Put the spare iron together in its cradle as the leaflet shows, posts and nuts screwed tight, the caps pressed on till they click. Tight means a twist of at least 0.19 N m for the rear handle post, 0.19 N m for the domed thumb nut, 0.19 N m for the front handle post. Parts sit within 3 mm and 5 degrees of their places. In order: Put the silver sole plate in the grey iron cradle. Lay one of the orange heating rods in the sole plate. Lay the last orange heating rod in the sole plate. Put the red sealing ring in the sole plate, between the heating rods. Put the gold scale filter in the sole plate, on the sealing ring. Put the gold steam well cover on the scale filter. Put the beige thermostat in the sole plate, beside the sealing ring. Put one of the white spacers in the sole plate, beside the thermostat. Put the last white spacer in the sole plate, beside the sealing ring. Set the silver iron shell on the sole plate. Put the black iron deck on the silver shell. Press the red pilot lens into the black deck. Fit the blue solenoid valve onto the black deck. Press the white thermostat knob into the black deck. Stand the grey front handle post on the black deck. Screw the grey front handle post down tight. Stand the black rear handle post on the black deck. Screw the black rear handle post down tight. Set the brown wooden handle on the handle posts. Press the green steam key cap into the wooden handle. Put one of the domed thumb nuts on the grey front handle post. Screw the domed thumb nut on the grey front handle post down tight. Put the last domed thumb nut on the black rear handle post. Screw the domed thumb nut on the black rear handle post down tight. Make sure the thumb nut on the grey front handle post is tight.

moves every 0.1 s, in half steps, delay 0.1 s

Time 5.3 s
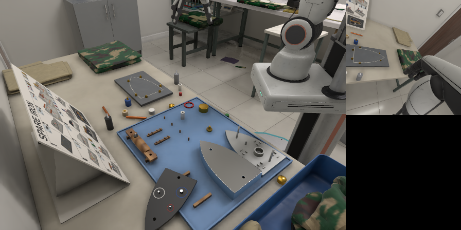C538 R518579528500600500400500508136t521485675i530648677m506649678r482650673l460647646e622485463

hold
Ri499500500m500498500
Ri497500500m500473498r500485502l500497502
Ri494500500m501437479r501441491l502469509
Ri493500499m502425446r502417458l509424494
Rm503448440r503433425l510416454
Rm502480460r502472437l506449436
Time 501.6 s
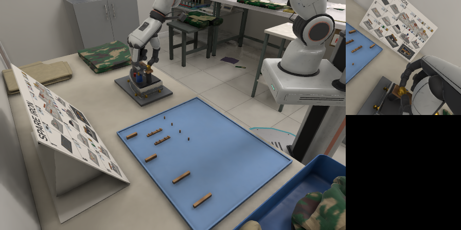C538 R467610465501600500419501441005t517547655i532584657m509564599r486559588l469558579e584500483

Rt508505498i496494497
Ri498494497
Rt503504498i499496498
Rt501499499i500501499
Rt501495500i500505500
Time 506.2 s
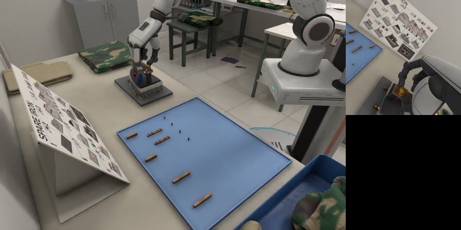C538 R468609465501600500419501441000t513550654i538581657m509563597r486558588l469558579e584500483

Rt506503498i495496497r500500501l501500501
Rt508503498i495496497
Rt508503498i494496497
Rt509504498i494496497m500500501
Rt508505498i495495497
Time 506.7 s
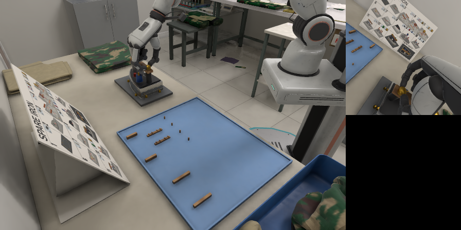C538 R467610465501600500419501441006t520546654i529584657m509563598r486558588l469558580e584500483

Rt507505498i497494498
Rt503499500i498501500
Rt501496500i499504500
Rt501495500i500505500
Rt497496500i503503500
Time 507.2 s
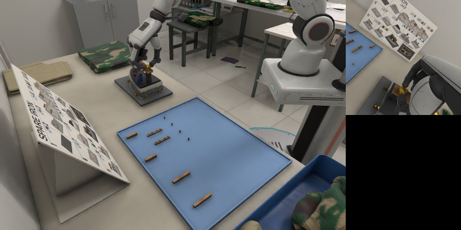C538 R468610465501600500419501441012t524542654i525589657m509563599r486558588l469558580e584500483

Rt491500500i508500500
Rt487504500i512496500
Rt488506500i512494500
Rt494506500i506494499
Rt500507499i499493498
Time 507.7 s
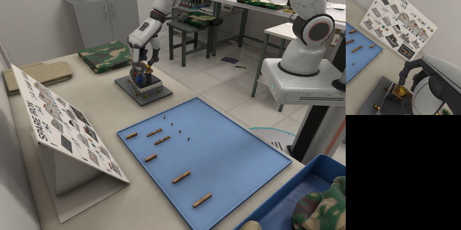C538 R468610465501600500419501441006t509546655i541584657m509563599r486558588l469558580e584500483

Rt505508499i496492498
Rt505509498i495493498
Rt505505499
Rt505504498i496495497
Rt506503498i495496497
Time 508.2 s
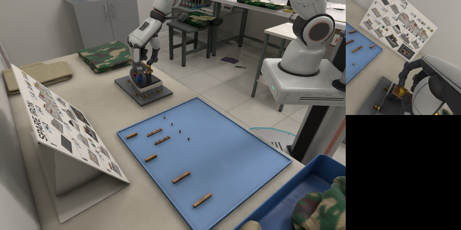C538 R468609465501600500419501441001t513550654i537581657m509563599r486558588l469558580e584500483

Rt507503498i494496497
Rt508503498i494496497
Rt509504498i495496497
Rt508505498i495495497
Rt508505498
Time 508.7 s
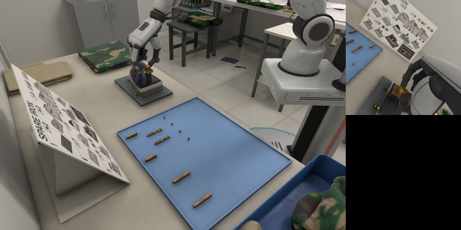C538 R467610465501600500419501441006t521546655i528585657m509563599r486558588l469558580e584500483

Ri498495498
Rt502503498i499497498
Rt500498499i499502499
Rt500495500i500505500
hold
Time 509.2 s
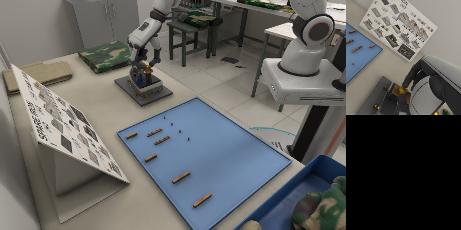C538 R467610465501600500419501441011t524543654i525587656m509563599r486558588l469558580e584500483

hold
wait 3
Rt500501500i499502500m500499504r500499502l500499501
Rm499499507r500498505l500500502
Rl500500502
Rt500506500i500495500r500500503l501498504
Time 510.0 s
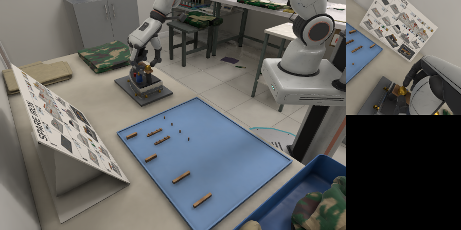C538 R467610465501600500419501441014t524541654i525592657m509561604r486557592l469558581e584500483

Ri500495500
Ri500495500
Rt500498500i500495500
Ri500495500
Rt500499499i500499499
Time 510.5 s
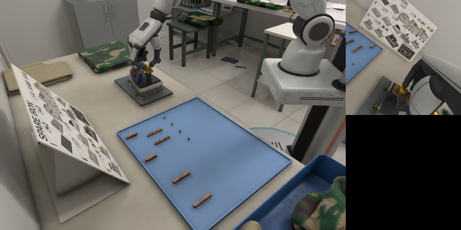C538 R468610465501600500419500441009t524544655i525586657m508561605r486557594l470555585e584500483

Rt501503499i501498498m500500499r500500498l500500499
Rt501506498i501496497m501500495r500500496l501500496
Rt501504499r500500496l501501496
Rt500504499i500495498m500500495r500500496l501501496
Rm500500495r500500496l501501496
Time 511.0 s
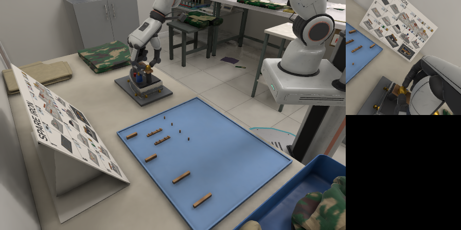C538 R467610465501600500419501441008t525545654i525585656m509561601r486557590l470556581e584500483

Rr500500496
Rt501505499m500500496r500501496l500501497
Rm500500496r500501496l500501497
Rt501505498i501495498m500500496r500501496l500501497
Rm500501496r499501497l500501497
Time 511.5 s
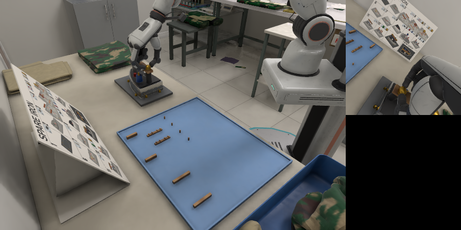C538 R467610465501600500419501441007t524545655i525585656m509562593r486557583l470558575e584500483

Rr499501498
Rm500502498r499502498l500501498
hold
hold
Rr500502499
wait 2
Rt500502499i500498499m500500502r500499502l500500501
Rt500496500i500504500m500500503r500498503l500499503
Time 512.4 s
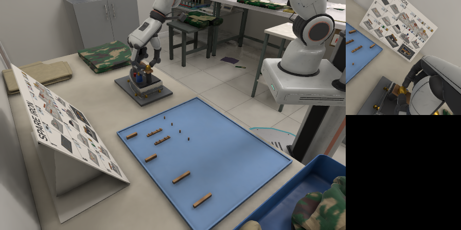C538 R467610465501600500419501441008t524545654i525585656m509564590r486561580l469559572e584500483

Rt499496500i502505500m500499504r500498504
Rt494497500i507503500m500499504r500499503l501499503
Rt488502500i511498500r500500503
Rt486505500i512495500m500500502l501500502
Rt491506500i508494500m500500502r500500502
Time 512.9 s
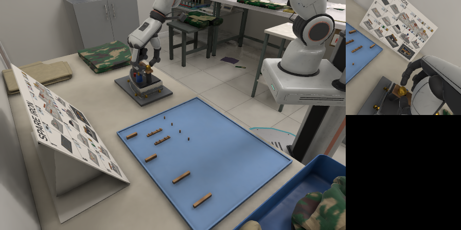C538 R467610465501600500419501441010t512544654i537587656m509563595r486559585l469558576e584500483

Rt498506499i502494499l501500501
Rt504508499i497493498m500500502r500499501l500500501
Rt506509499i495492498r500500501
Rt505506499r500500501l500500501
Rt505504499i496495498r500500501
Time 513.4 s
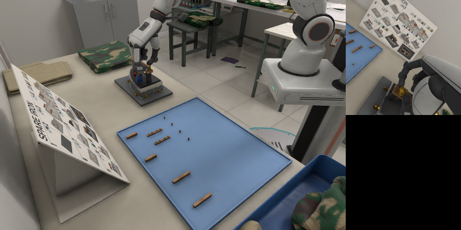C538 R468609465501600500419501441000t512550654i538581657m509563598r486558587l469558578e584500483

Rt506504498i495496497m500500501
Rt507503498i494496497r500500501
Rt508503498i494496497l501500501
Rt508504498i494496497
Rt509504498i495495497
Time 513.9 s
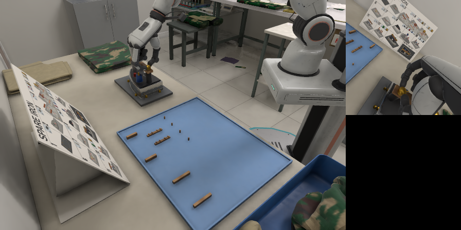C538 R467610465501600500419501441005t518547655i531584657m509563599r486558588l470558579e584500483

Rt508505498i496495497
hold
Rt503505498i499495498
Rt501500499i499500499
Rt501496500i500504500
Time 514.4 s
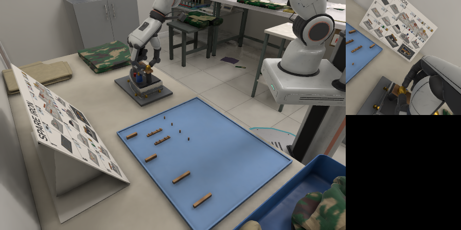C538 R467610466501600500419501441008t524545654i525585657m509563599r486558588l470558579e584500483

Rt501495500i500505500
hold
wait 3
Rm500500502r500500501
Rt500501500i499501500m500499506r500500503l500499502
Rm500499506
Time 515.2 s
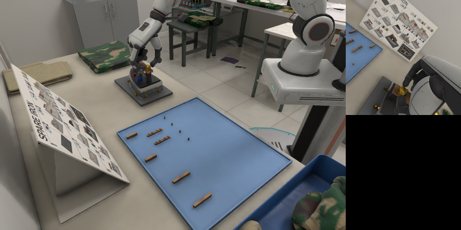C538 R467610465501600500419501441015t524540654i525590657m509563600r486558589l470558579e584500483

Rt500505500i500496500r500499504l500498505
Rt500505500
Rt500504500i501495500
Rt500498500i501495500
Rt500498500i500499500
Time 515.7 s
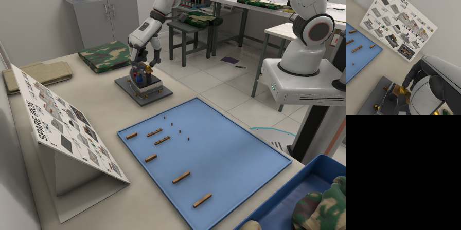C538 R468610465501600500419501441009t524544655i526586657m509562605r486557593l469555585e584500483

Rt500501499i500498498m500500499r500500499l501500499
Rt500505498i500496497m500500495r500500496l501501496
hold
Rt501505499i501495498m500500495r500500496l501501496
Rm500500496r500500496l501501496
Rm500500496r500500496
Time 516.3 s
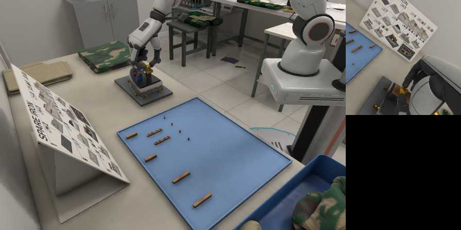C538 R467610465501600500419501441007t524545654i525585656m509562599r486557589l470557580e584500483

Ri501495498m500500496r499501496l500501497
Rm500500496r499501496l500501497
Rm500500496r500501496l500501497
Rm500500496r500501496l500501497
hold
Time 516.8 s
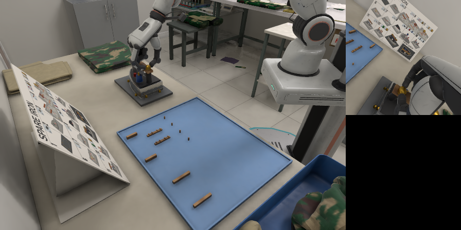C538 R467610465501600500419501441007t524545654i526585656m509562592r486558582l470558574e584500483

Rm500502498r499502498l500501498
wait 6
Rm500500501r500500501l500500501
Rt500498500i500502500m500500503r500499502l500499502
Rt499495500i500505500m500499504r500499503l501499503
Rt496496500i504504500m500499504r500499503
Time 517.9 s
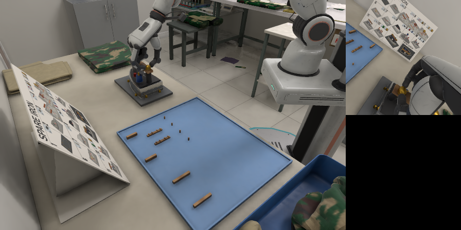C538 R467610465501600500419501441012t524543654i526587656m509563592r486559582l469559574e584500483

Rt490500500i509500500m500500503r500500503l501500502
Rt487504500i513496500m500500502r500500503l500500502
Rt488506500i511494500m500500502
Rt495506500i505494500m500500502l501499502
Rt501507499i498493498m500500502r500500501
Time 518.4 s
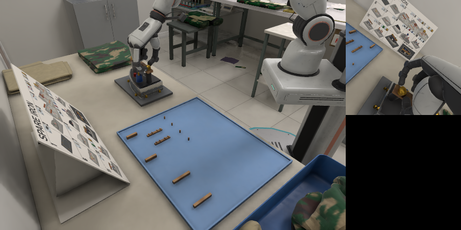C538 R467610465501600500419501441005t509546654i541583656m509563597r486559586l469558577e584500483

Rt506508498i495492497r500499501
Rt507507499i495493498m500500501r500500501
Rt505505499i496495498r500500501
Rt505504499i495496497m500500501l500500501
Rt507503498i495496497r500500501
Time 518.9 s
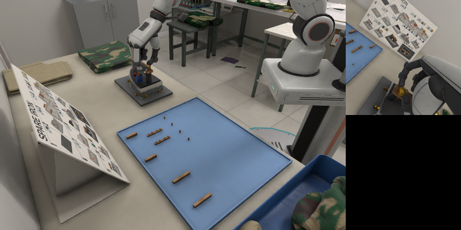C538 R468610465501600500419501441001t513550654i537581657m509563598r486559587l469557579e584500483

Rt508503498i494496497
Rt509503498i494496497
Rt509504498i494495497
Rt509505498i495495497
hold
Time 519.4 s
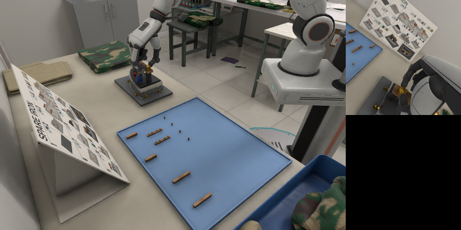C538 R467610466501600500419501441007t523546654i527585657m509563599r486559588l469557579e584500483

Rt503499500i498500500m500500501
Rt502497500i499503500
Rt502495500i500505500
Rt499496500i501504500
Rt492498500i507501500
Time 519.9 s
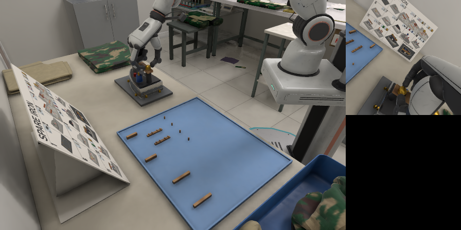C538 R468610465501600500419501441014t526541654i525590657m509563600r486559588l469557579e584500483

Rt486503500i512497500
Rt485506500i513494500
Rt491507499i508494499
Rt498507499i501493498
Rt504508499i496492498
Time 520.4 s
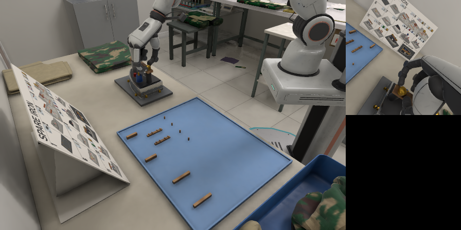C538 R468610465501600500419501441004t509547654i540582656m509563600r486559588l469557579e584500483

Rt506508499i495492498
Rt506505499i496494498r500500501
Ri496495497
Rt506503498i495496497
Rt507502498i494496497
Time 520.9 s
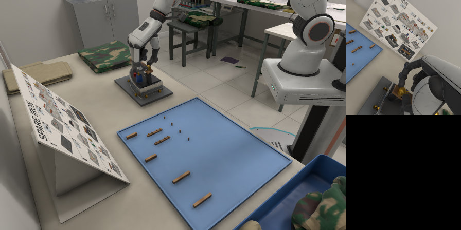C538 R467609465501600500419501441001t513549654i536582657m509563600r486559589l469557579e584500483

Rt509503498i494496497
Rt510503498i494496497
Rt509504498i494495497
Rt508505498
Rt506506498
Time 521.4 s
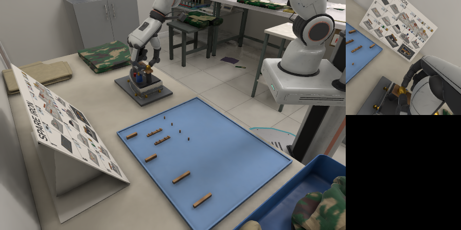C538 R467610466501600500419501441007t524546654i526585656m509563600r486559589l469557579e584500483

Rt502498500i499502500
Rt501495500i499505500
Rt500495500
Rt495497500i504502500
R502498500t489501500i511499500
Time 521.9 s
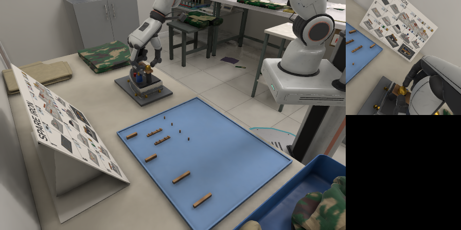C538 R468610465501600500419501441014t524541654i526589657m509563600r486559589l469557579e584500483

Rt485505500i514495500
Rt488507500i511494499
Rt495507500i503494499
Rt502507499i497493498
Rt506508498i495492498
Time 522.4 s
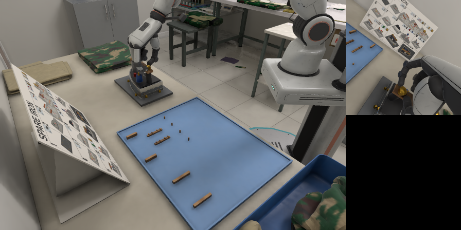C538 R468610465501600500419501441003t510548654i539582656m509563600r486559589l469557579e584500483

Rt506506499
Rt505504499i496495498
Rt506504499
Rt507503498i495496497
Rt508503498i494496497
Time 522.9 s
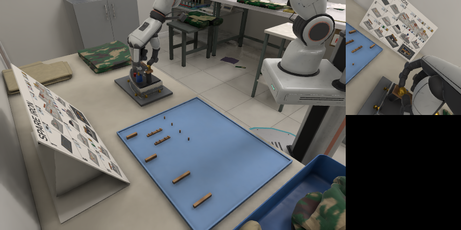C538 R468610465501600500419501441002t514549654i536582657m509563600r486559589l469557579e584500483

Rt509503498i493496497
R502500502t509504498i493496497
Rt508505498i495495497
Rt507506498
Rt503499500i499501500
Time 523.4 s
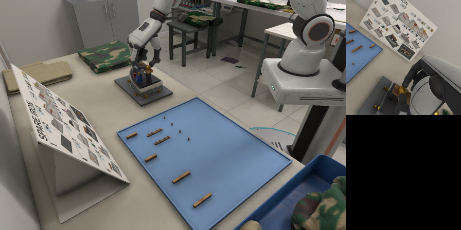C538 R467610466501600500419501441007t524545654i525585656m509563600r486559589l469557579e584500483

Rt502496500i500504500
Rt501495500i499505500
Rt497496500i502503500
Rt491499500i508500500
Rt485504500i513496500
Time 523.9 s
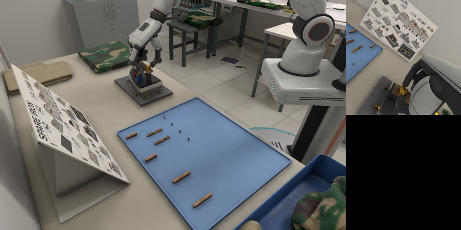C538 R468610465501600500419501441015t522540654i529590657m509563600r486559589l469557579e584500483

Rt486506500i513494500
Rt493507499i507494499
Rt500507499i500493498
Rt505508499i496492498
Rt506509499i495492498
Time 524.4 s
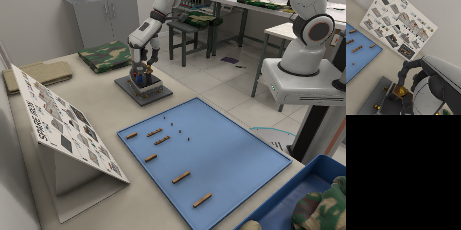C538 R468610465501600500419501441002t511549654i540581656m509563600r486559589l469557579e584500483

Rt505505499i495494498
Rt505504498i495496497
Rt506503498i494496497
Rt507503498i494497497
Rt509503498i494496497
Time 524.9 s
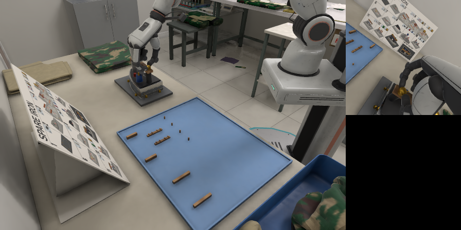C538 R468610465501600500419501441004t515548654i534583657m509563600r486559589l469557579e584500483

Rt509504498i494496497
Rt509505498i495495498
Rt507506498
Rt505506498
Rt502503498i500497498
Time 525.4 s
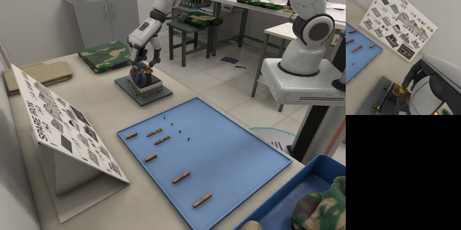C538 R467610466501600500419501441007t525545655i526585657m509563600r486559589l469557579e584500483

Rt501498499i499502499
Rt501495500i499505500
hold
Rt500497500
Rt499499500
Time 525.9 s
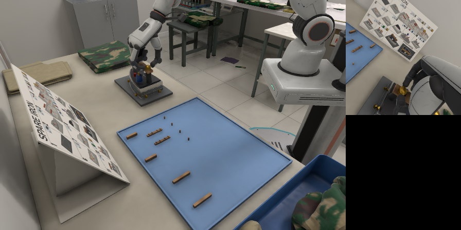C538 R468610465501600500419501441015t525540654i525590657m509563600r486559589l469557579e584500483

Ri501500500
Rt500501500i500501500
Rt500501500m500499503r500499502l500499501
Rt499501501i499502500m499499506r500498505l500500502
Rl500500502
Rt499505500i500495500r500500503l501499504
Rt500506500
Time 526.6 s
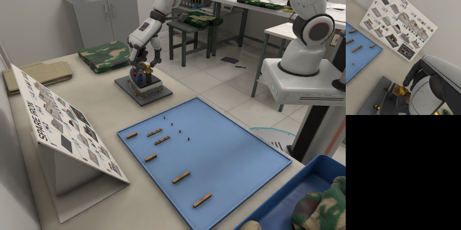C538 R468610465501600500419501441013t524542655i524591657m509562605r486557594l469557582e584500483

hold
Rt500498500i501494500
hold
Rt500500499i500499499
Rt500504498i500498497m500500498r500500498l501500499
